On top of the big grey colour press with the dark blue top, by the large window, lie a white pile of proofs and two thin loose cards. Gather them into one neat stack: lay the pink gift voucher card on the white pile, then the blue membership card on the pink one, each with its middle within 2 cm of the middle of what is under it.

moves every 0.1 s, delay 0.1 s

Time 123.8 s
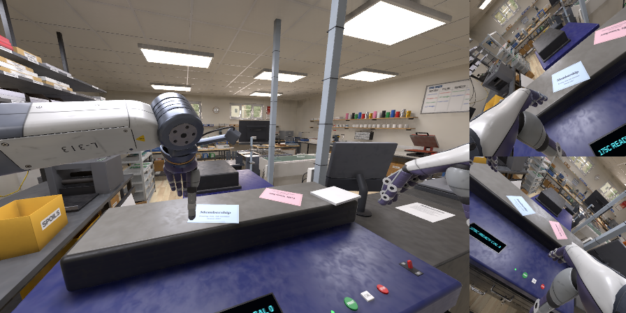C512 R586540314500600500470500595096t515488623i521606624m504606625r487607622l472604602e636557265 L473549341500600500530500405096t515512623i521394624m504394625r487393622l472396602e412512269 E483511

hold
E490504
E465513
E431525
E402535
E386541
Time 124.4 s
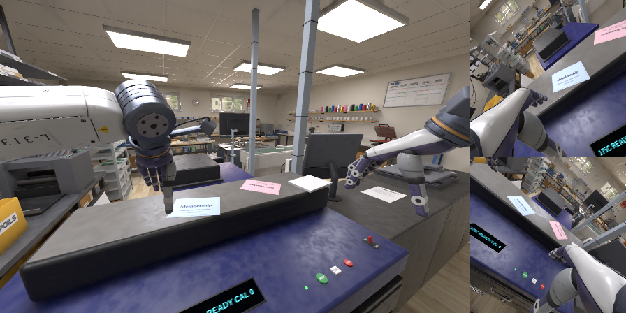C516 R564538331500600500449500586096t515488623i521606624m504606625r487607622l472604602e624555295 L448547331500600500551500414096t515512623i521394624m504394625r487393622l472396602e405510248 E470516

E390540
E413532
hold
hold
hold
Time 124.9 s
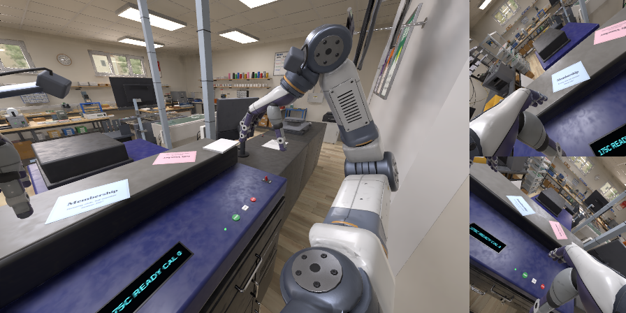C525 R515535347500600500418500558096t515488623i521606624m504606625r487607622l472604602e585551339 L410543300500600500582500442096t515512623i521394624m504394625r487393622l472396602e405507207 E446525

hold
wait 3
B500499500
B500493500
B500484500
B500473500
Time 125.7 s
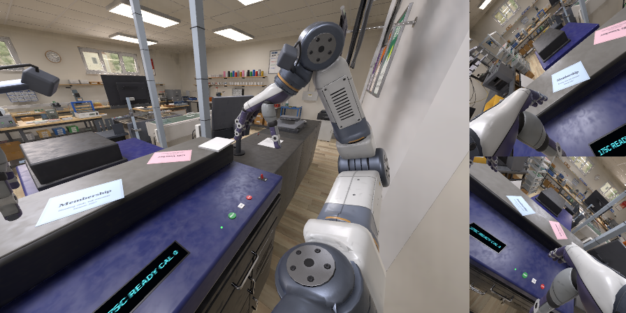C525 R515534348500600500418500557096t515488623i521606624m504606625r487607622l472604602e585551340 L409543300500600500582500443096t515512623i521394624m504394625r487393622l472396602e405507207 E445525

B500463501
B500453501
B500446501
B500440501
B500436501
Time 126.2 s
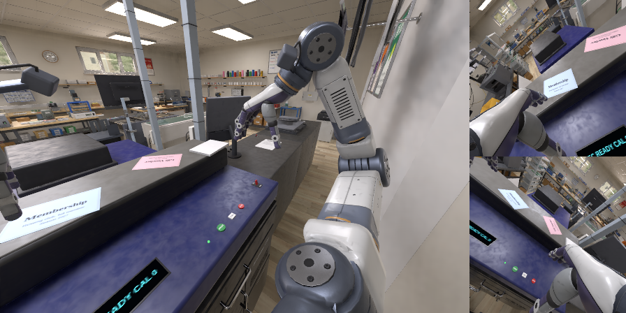C525 R514534348500600500418500557096t515488623i521606624m504606625r487607622l472604602e586551343 L409543300500600500582500443096t515512623i521394624m504394625r487393622l472396602e407507209 E445525

B500434501
B500432501
B500432501
B500433501
B500438501
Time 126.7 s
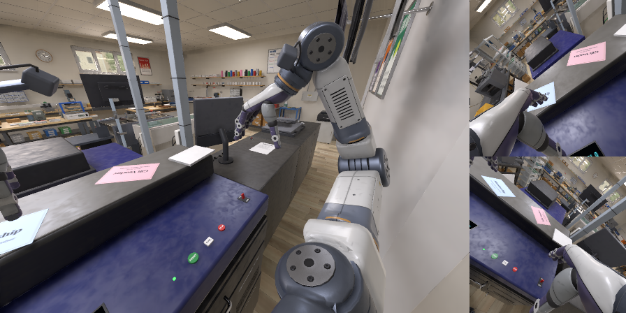C525 R514535348500600500418500557096t515488623i521606624m504606625r487607622l472604602e584551340 L409543300500600500582500443096t515512623i521394624m504394625r487393622l472396602e405506206 E445525

B500443500
B500450500
B500457501
B500466501
B500476500
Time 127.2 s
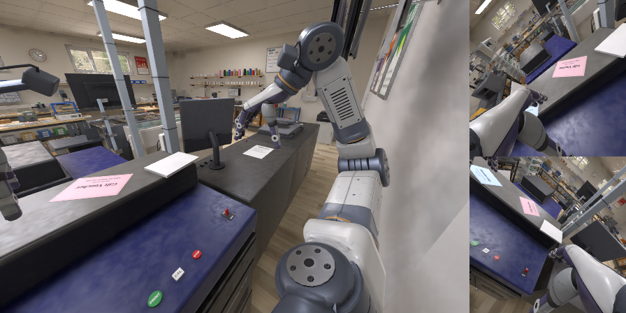C525 R514535347500600500418500557096t515488623i521606624m504606625r487607622l472604602e584551339 L409543299500600500582500443096t515512623i521394624m504394625r487393622l472396602e404506205 E445525

B500486500
hold
hold
hold
hold
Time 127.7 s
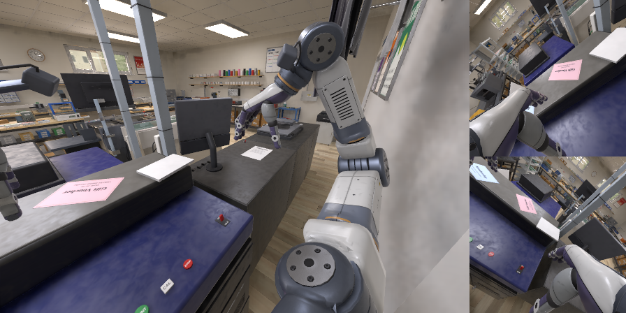C525 R514534348500600500418500557096t515488623i521606624m504606625r487607622l472604602e584551340 L409543300500600500582500443096t515512623i521394624m504394625r487393622l472396602e405507206 E445525

hold
hold
hold
hold
hold
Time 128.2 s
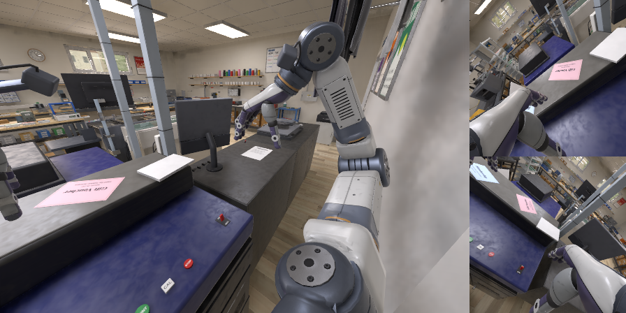C525 R514535348500600500418500557096t515488623i521606624m504606625r487607622l472604602e584551339 L409543300500600500582500443096t515512623i521394624m504394625r487393622l472396602e405506206 E445525

hold
hold
hold
hold
hold
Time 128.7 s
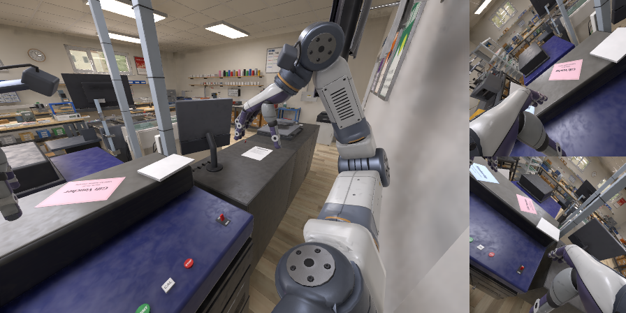C525 R514535348500600500418500557096t515488623i521606624m504606625r487607622l472604602e584551340 L409543300500600500582500443096t515512623i521394624m504394625r487393622l472396602e405506206 E445525

hold
hold
R500497500e500497500 L500497500e500497500
R500490500e500490500 L500490500e500490500
R500481500e501480498 L501481500e500482500
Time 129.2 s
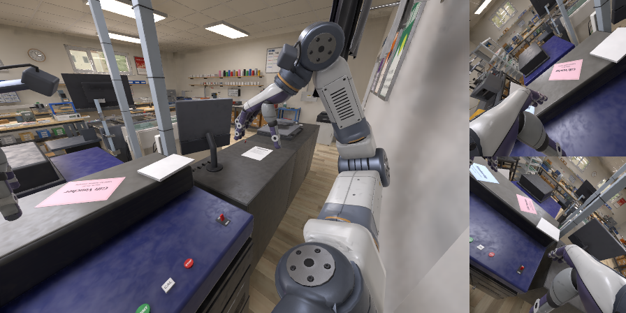C525 R514534348500600500418500557096t515488623i521606624m504606625r487607622l472604602e584550339 L409543300500600500582500443096t515512623i521394624m504394625r487393622l472396602e405506206 E445525

R500475500e504472495 L501475500e501477500
R500472499e505469494 L500473500e502476500
R500475499e502474497 L500475500e501478500
R500479500e500479500 L500479500e500480500
R500481501e500481500 L500480501e499480500
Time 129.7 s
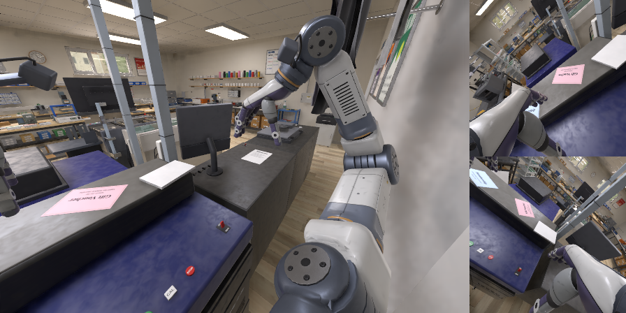C525 R514533347500600500418500557096t515488623i521606624m504606625r487607622l472604602e586547338 L409541300500600500582500443096t515512623i521394624m504394625r487393622l472396602e405505206 E445525

R500480501e500480501 L499480501e499479500
R500481500e497483504 L500481500e499479499
R500486500e493491509 L500486499e498481499
Re495497506
hold
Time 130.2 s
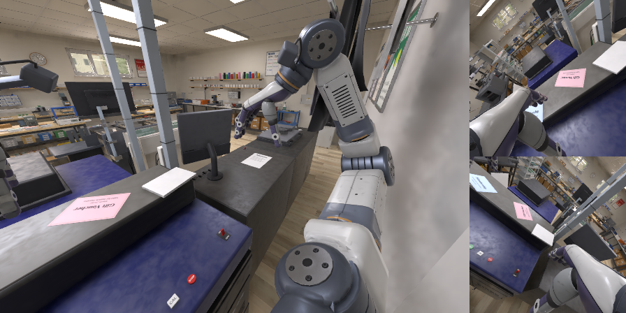C525 R514535348500600500418500557096t515488623i521606624m504606625r487607622l472604602e584552340 L409543300500600500582500443096t515512623i521394624m504394625r487393622l472396602e405506206 E445525

hold
R500499500
hold
hold
hold
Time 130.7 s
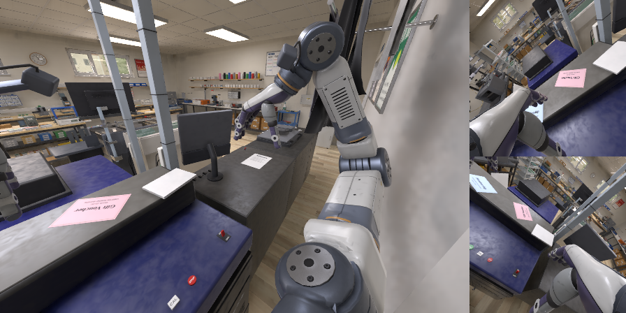C525 R514535347500600500418500557096t515488623i521606624m504606625r487607622l472604602e585551339 L409543300500600500582500443096t515512623i521394624m504394625r487393622l472396602e405507206 E445525

hold
hold
hold
E508502
E531506
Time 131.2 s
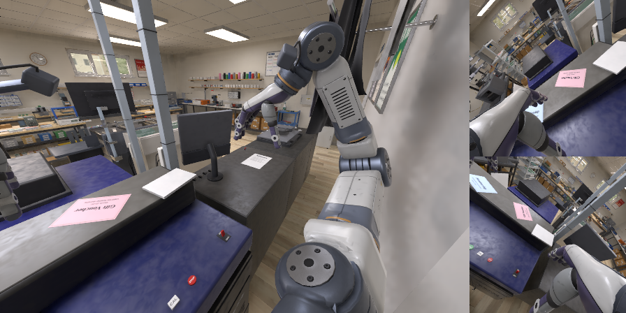C525 R515534347500600500418500557096t515488623i521606624m504606625r487607622l472604602e585551339 L409543300500600500582500443096t515512623i521394624m504394625r487393622l472396602e405507206 E445525

E564513
E594519
E609522
E604520
E579515
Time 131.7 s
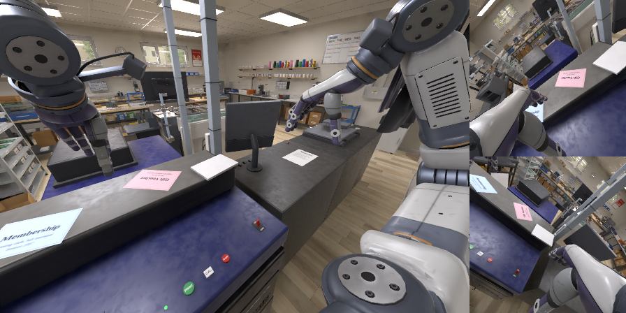C530 R560533333500600500446500584096t515488623i521606624m504606625r487607622l472604602e621549299 L444541330500600500554500416096t515512623i521394624m504394625r487393622l472396602e404505245 E468530

hold
hold
hold
hold
hold
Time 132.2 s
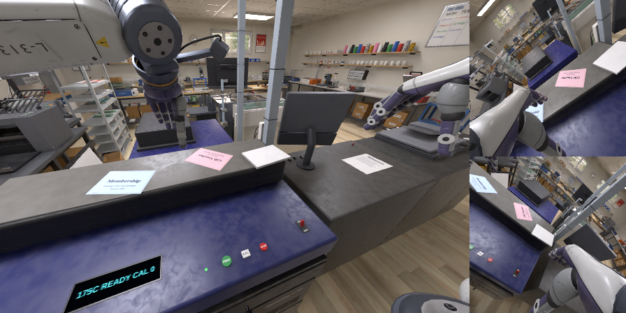C532 R581532319500600500465500594096t515488623i521606624m504606625r487607622l472604602e634548272 L467540340500600500535500406096t515512623i521394624m504394625r487393622l472396602e410504265 E480532

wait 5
R500500504500500501500
R500501510499500504500
R499502518499500507500
R497504527498500509500
R495506536498500511500
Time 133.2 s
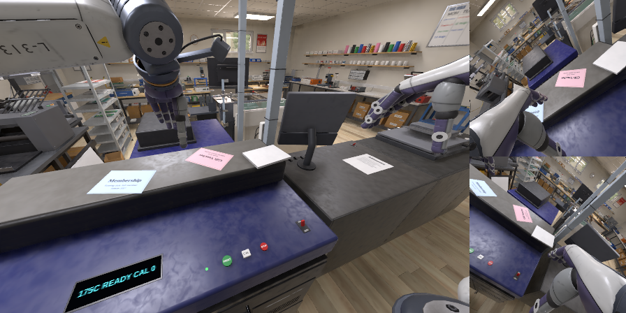C532 R581532323495600499465499594096t515488623i521606624m504606625r487607622l472604602e633550275 L467540340500600500535500406096t515512623i521394624m504394625r487393622l472396602e410504266 E480532

R493509544497500513500
R489512551496501514500e487520533
R485516558495501514500e484519536 Le501499500
R478521565494502514500e480519540
R471527569493502513500e474519543
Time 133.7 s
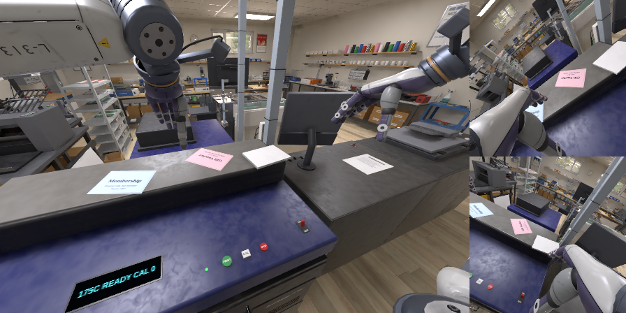C532 R574538349469595491467498594096t515488623i521606624m504606625r487607622l472604602e625561295 L467540340500600500535500406096t515512623i521394624m504394625r487393622l472396602e410504265 E480532

R464533571493502511500e470519542
R455538571493503509500e465517542
R446544569493503506500e460515541
R438548565493503503500e454512541
R433550559494503499500e451506538
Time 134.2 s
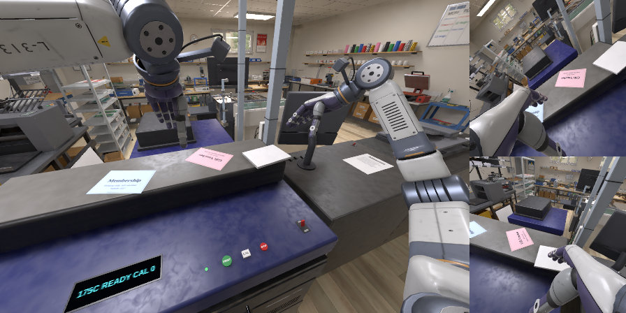C532 R554555381454587480470505595096t515488623i521606624m504606625r487607622l472604602e610568313 L467540340500600500535500406096t515512623i521394624m504394625r487393622l472396602e410504265 E480532

R428551552496503496500e447504535
R427550544499502493500e446501530
R427548536501501490500e444498526
R432543529503501488500e444496521
R435538524505501487500e444495516
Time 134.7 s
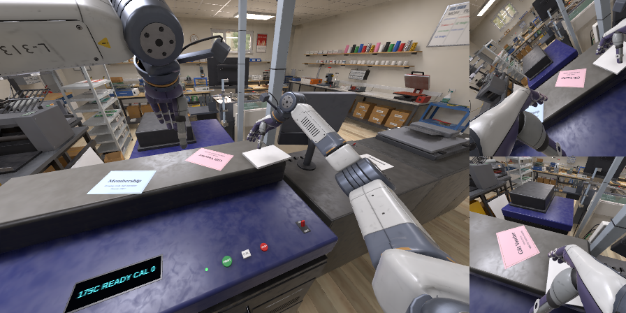C532 R514583408463590476474515595096t515488623i521606624m504606625r487607622l472604602e576569333 L467540340500600500535500406096t515512623i521394624m504394625r487393622l472396602e410504265 E480532

R443532519508500487500e449494512
R449526516509499487500e450492509
R456519513510499487500e454490506
R462512511510499488500e459490502
R469507509510498490500e466493500
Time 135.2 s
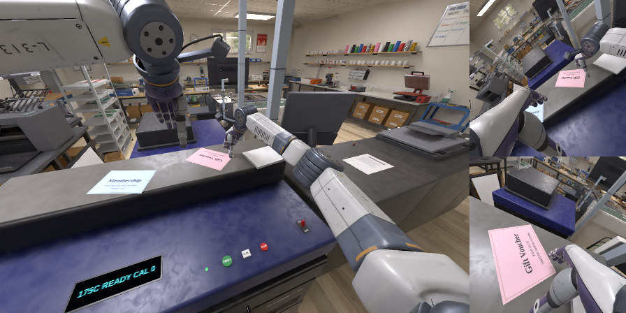C532 R488598417486598488475508596096t515488623i521606624m504606625r487607622l472604602e551564336 L467540340500600500535500406096t515512623i521394624m504394625r487393622l472396602e411504265 E480532

R475505507509498491500e471494499
R482502505508499493500e480494499
R486500504506499495500
R492500502503499497500
hold
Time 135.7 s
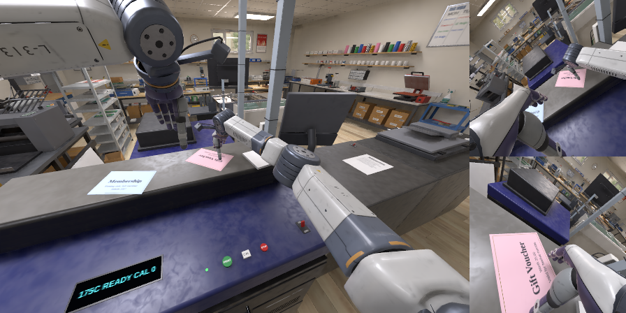C532 R478601421498600500473500596096t515488623i521606624m504606625r487607622l472604602e541563336 L467541340500600500535500406096t515512623i521394624m504394625r487393622l472396602e410504265 E480532

R500500501501500500500
hold
hold
hold
hold
